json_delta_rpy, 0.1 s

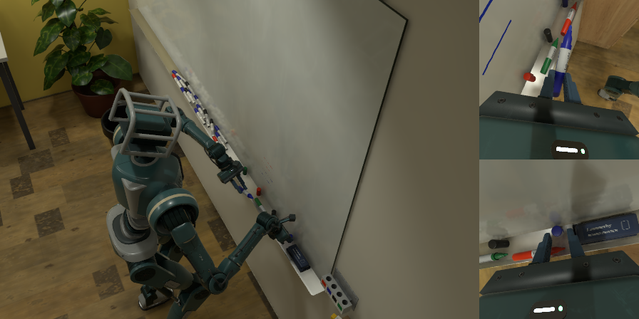R 513 -277 812, 56 0 -83, 0 -100 0, 31. L 433 0 863, 32 -59 -74, -95 -19 -25, 18. Base. Camera -232 -1250 2519, 32 62 -72, 90 -44 2

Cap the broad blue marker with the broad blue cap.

{"right": {"position": {"x": 3.1, "y": -0.1, "z": -5.8}}, "left": {"grip": 0.00}}
